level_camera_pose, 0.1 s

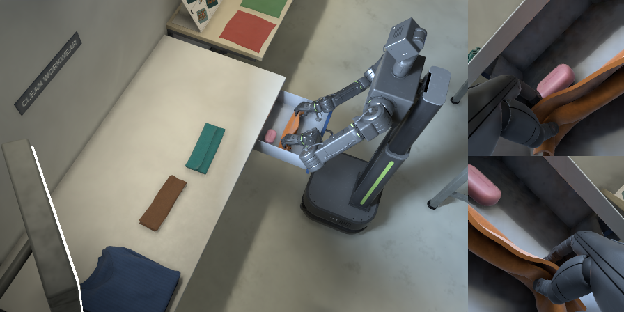R 421 1952 1353, -14 99 6, -91 -16 39, 5, tips 14 33 103, 18 51 106, 4 50 105, -11 46 102, -23 46 91. L 344 1951 1170, -15 99 6, 91 16 -38, 5, tips 14 -33 103, 18 -51 106, 3 -50 105, -11 -45 102, -24 -45 92. Base. Camera 2641, 3 87 49, 100 -3 0
R605988588486599506409484539005t500500500i500500500m500500500r500500500l500500500 L586988543485599506591516462005t500500500i500500500m500500500r500500500l500500500 B500500500

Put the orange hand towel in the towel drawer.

R606989588488599506409486539000t502517493i499488495m500495498r500499500 L587990542488599505591513461000t501483493i499513495m500507497r500501499
